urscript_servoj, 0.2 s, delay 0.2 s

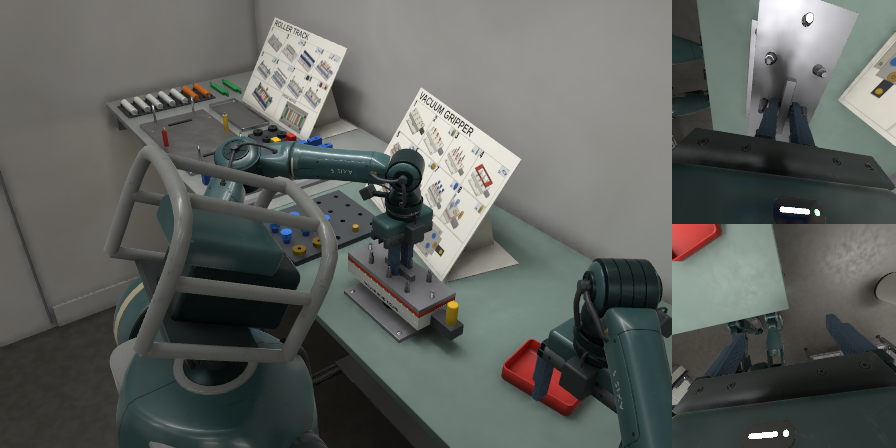R joints 125 59 -88 104 -63 115 -128, 375 -282 200, 0 0 -100, 0 -100 0, 110. L joints 119 38 -108 89 -67 91 -42, 491 194 97, 0 0 -100, 100 0 0, 17. Torso joints 256. Base. Camera -160 -534 821, 48 69 -54, 82 -57 -1
servoj([2.1756, 1.0214, -1.5388, 1.8193, -1.0972, 2.0065, -2.2315]) # right
rq_move(0) # right
servoj([2.0801, 0.6622, -1.8834, 1.5557, -1.1742, 1.5921, -0.7361]) # left
rq_move(216) # left
set_torso([0.256])
set_base([0.000, 0.000, 0.0000])

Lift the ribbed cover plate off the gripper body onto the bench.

servoj([2.0828, 0.6612, -1.8816, 1.5531, -1.1721, 1.5962, -0.7370]) # left
rq_move(255) # left
